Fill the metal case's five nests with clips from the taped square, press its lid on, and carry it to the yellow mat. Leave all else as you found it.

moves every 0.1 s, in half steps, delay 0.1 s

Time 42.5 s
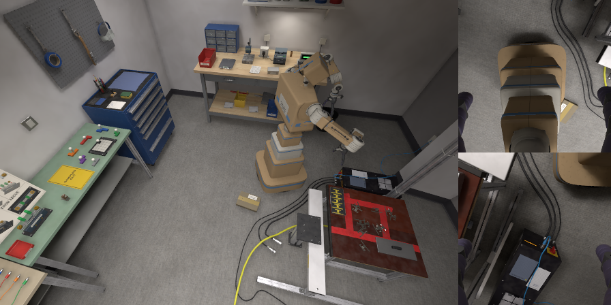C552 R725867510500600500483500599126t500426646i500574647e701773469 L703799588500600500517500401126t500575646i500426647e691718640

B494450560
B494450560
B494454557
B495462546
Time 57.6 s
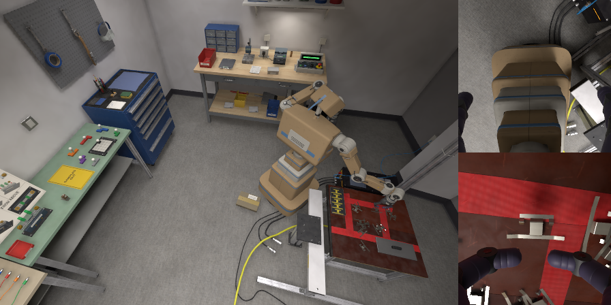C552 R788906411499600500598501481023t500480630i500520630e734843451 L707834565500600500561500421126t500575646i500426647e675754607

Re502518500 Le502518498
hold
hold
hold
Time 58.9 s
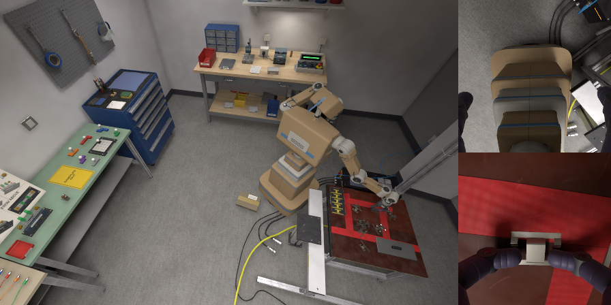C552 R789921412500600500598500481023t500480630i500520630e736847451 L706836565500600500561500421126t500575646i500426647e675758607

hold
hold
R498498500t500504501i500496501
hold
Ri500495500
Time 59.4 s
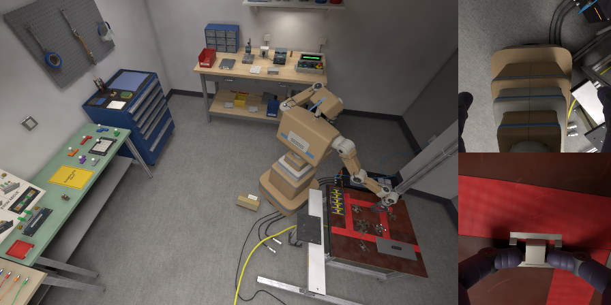C552 R789921411500600499598500481018t500483630i500518631e736847451 L706836565500600500561500421126t500575646i500426647e675758607

Rt500503500i500495500
hold
Rt500499499i500498499
Rt500501498i500496497
Rt500502498i500494497
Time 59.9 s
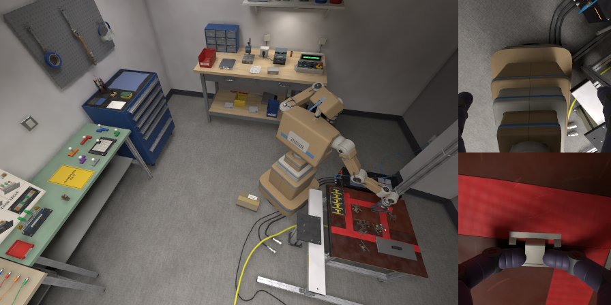C552 R789921411500600499598500481015t500483630i500515630e736847451 L706836565500600500561500421126t500575646i500426647e675758607

Rt500504499
hold
hold
R498486500
R498472500i500494498
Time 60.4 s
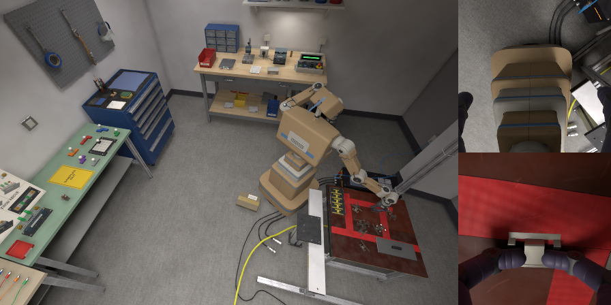C552 R789922411500600499598500481013t500484629i500514630e735847451 L706836565500600500561500421126t500575646i500426647e675758607

R498456500500500502500
R496444501
R486446501
R471458500
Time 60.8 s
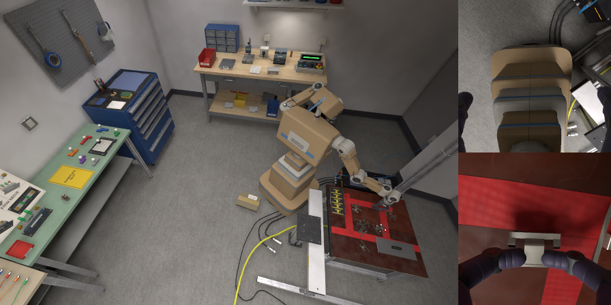C552 R788912411500600499598500481013t500484630i500514630e733849452 L706836565500600500561500421126t500575646i500426647e675758607

R449476499
R430490496
R414498498502502500500
R399500497
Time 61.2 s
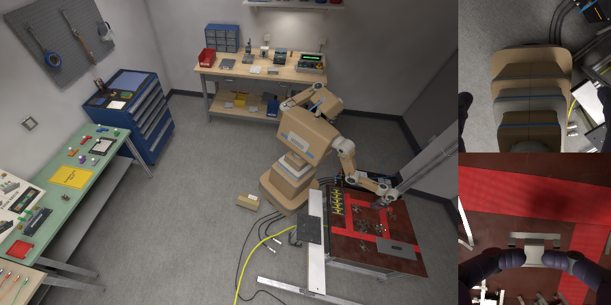C552 R776908411500600499598500480013t500484630i500514630e722856455 L706836565500600500561500421126t500575646i500426647e675758607

R393502496500502502500
R391502497500502502500
R391502497500502502500
R393502496500502502500
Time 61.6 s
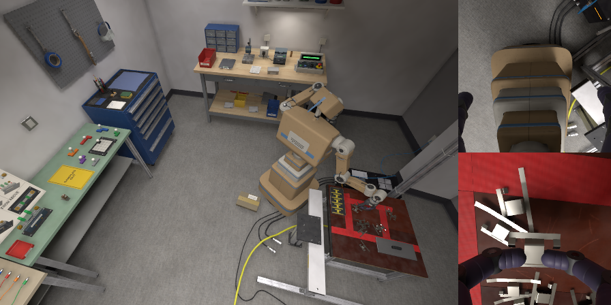C552 R753908410500600500598500479013t500484630i500514630e708861462 L706836565500600500561500421126t500575646i500426647e675758607

R393502496500502502500
R391502497
R395502496500502502500
R399502497
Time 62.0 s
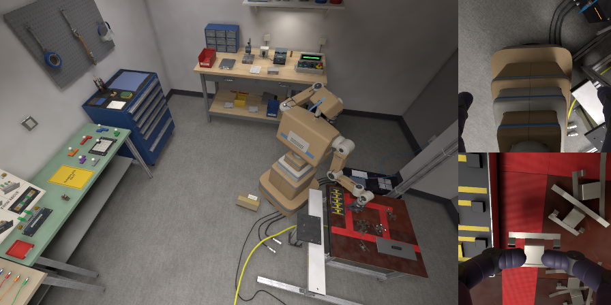C552 R733909410500600500598500478013t500484630i500514630e701863468 L706836565500600500561500421126t500575646i500426647e675758607

R412502498500502502500
R428500499
R449500499498502500500
R467500499
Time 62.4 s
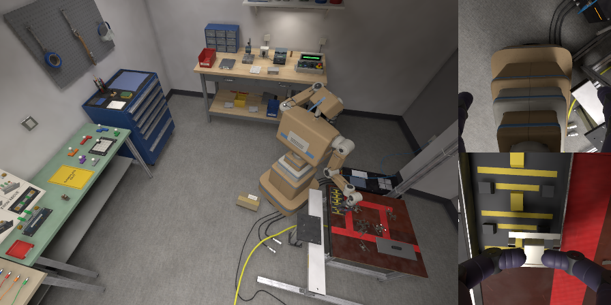C552 R714910409500600500597500477013t500484630i500514630e696864473 L706836565500600500561500421126t500575646i500426647e675758607

R484498499
R494498499500500502500
hold
hold
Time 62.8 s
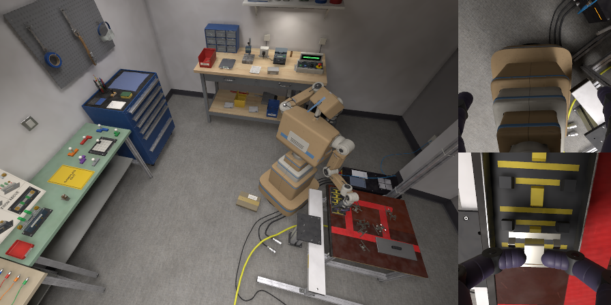C552 R709910409500600500597500476013t500484630i500514630e696864474 L706836565500600500561500421126t500575646i500426647e675759607

R500510500
R500522500
R500530500
R498532500
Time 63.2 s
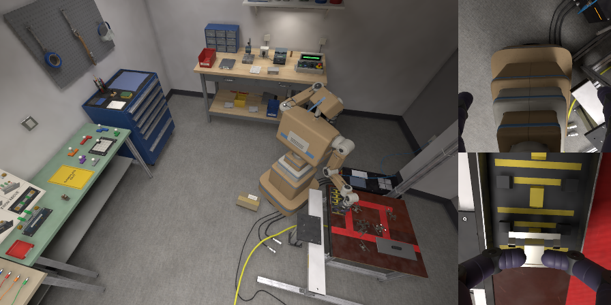C552 R710913409499600500597501476013t500484630i500514630e696864474 L706836565500600500561500421126t500575646i500426647e675759607

R498526502
R498520502i500496498
Rt500501500i500498500
R498500500t500499500i500501500
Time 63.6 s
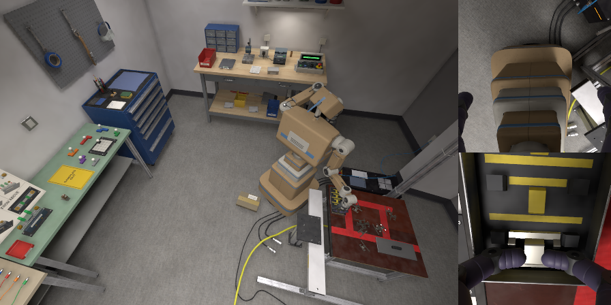C552 R710919409499600500597501476013t500484630i500514630e696864475 L706836565500600500561500421126t500575646i500426647e675759607

Rt500497500i500503500
Rt500497500
hold
hold
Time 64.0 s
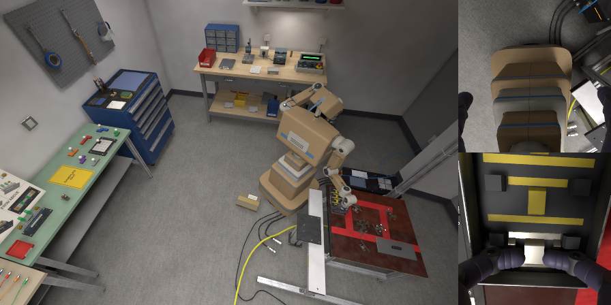C552 R710919409499600500597500476015t500483629i500515630e696864475 L706836565500600500561500421126t500575646i500426647e675759607

R496486501500502498500t500495501i500505501
R496472501t500494501i500506501
R498458500t500495500i500503500
R504450501500502498500t500500499
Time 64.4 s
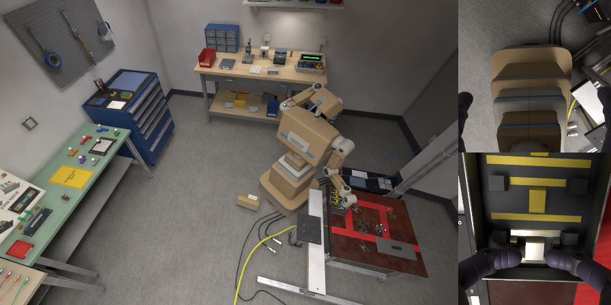C552 R709917409500600499597500475023t500479630i500519630e696864476 L706836565500600500561500421126t500575646i500426647e675759607

R521460504500508500500t500502500
R542476505502516500500
R565488507502526500500
R584494509502532500500
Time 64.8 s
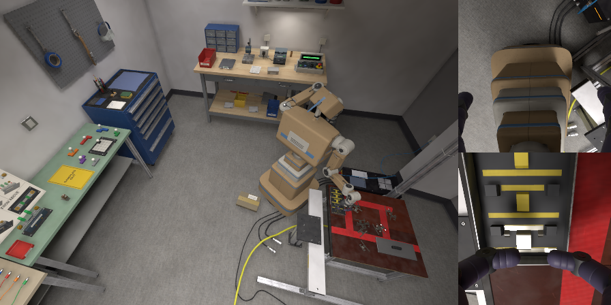C552 R714909410500600499595500469024t500479630i500519630e696864474 L706836565500600500561500421126t500575646i500426647e675759607

R596496510500536498500
R599496512500540498500
R590494512502536498500
R580494510502530498500
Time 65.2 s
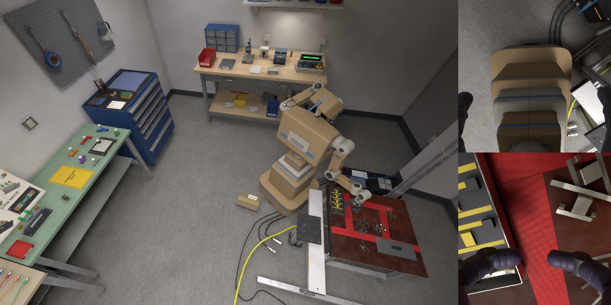C552 R737908412499600500582500442023t500479630i500519630e700863466 L706836565500600500561500421126t500575646i500426647e675758607

R559494506499522496500
R536496505499514496500
R517496503
hold
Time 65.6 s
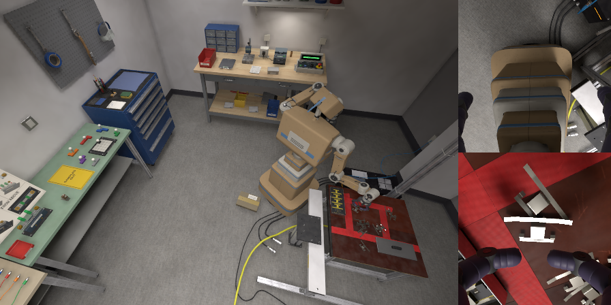C552 R748908414500600500572500431023t500479630i500519630e704862463 L706836565500600500561500421126t500575646i500426647e675758607

hold
R498498500500502500500
hold
hold
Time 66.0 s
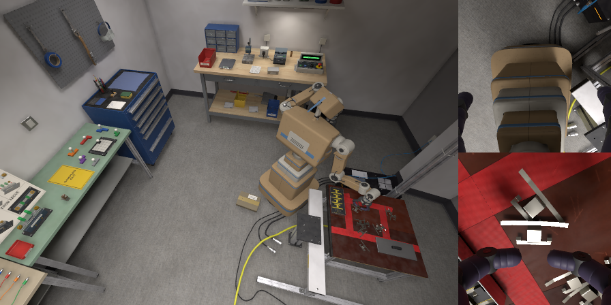C552 R748908414500600500572500431023t500479630i500519630e704862463 L706836565500600500561500421126t500575646i500426647e675758607

R498510502
R499526504502498500500
R501540506
R501544506
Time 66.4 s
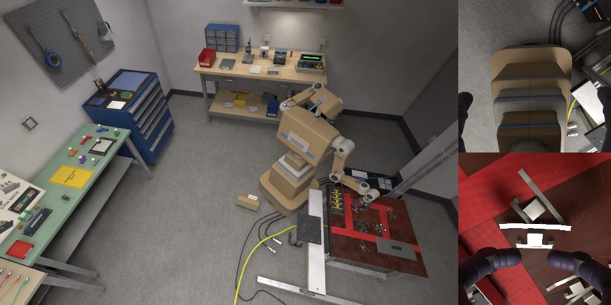C552 R749911414500600501572500431023t500479630i500519630e705862464 L706836565500600500561500421126t500575646i500426647e675758607

R499538504
R498528500
R496514493
R493502487
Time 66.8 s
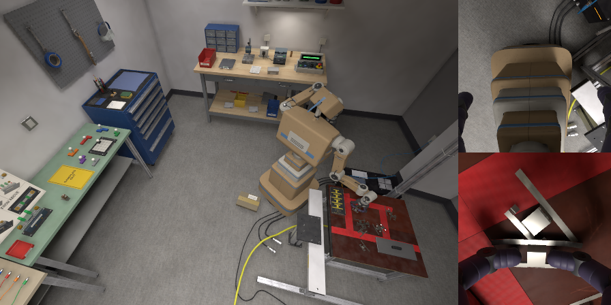C552 R749920415500600501572501431023t500480630i500519630e706862466 L706836565500600500561500421126t500575646i500426647e675758607

R490496482
R490496480
R492496479
R492498483
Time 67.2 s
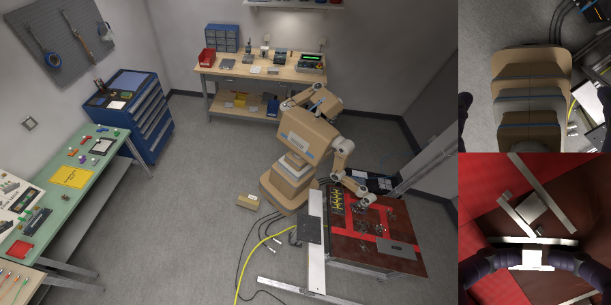C552 R747921411501600501572500431023t500480630i500519630e707862464 L706836565500600500561500421126t500575646i500426647e675758607

hold
hold
R498496500
hold
hold
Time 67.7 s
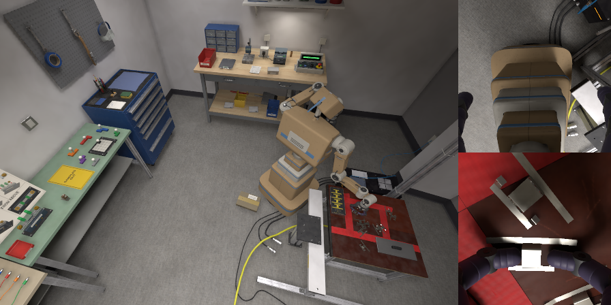C552 R747921409500600501572500431023t500480630i500519630e707862464 L706836565500600500561500421126t500575646i500426647e675758607

R495498503500498500500
R493500506t500504500i500496500
hold
Rt500504500i500496500
Rt500503500i500496500
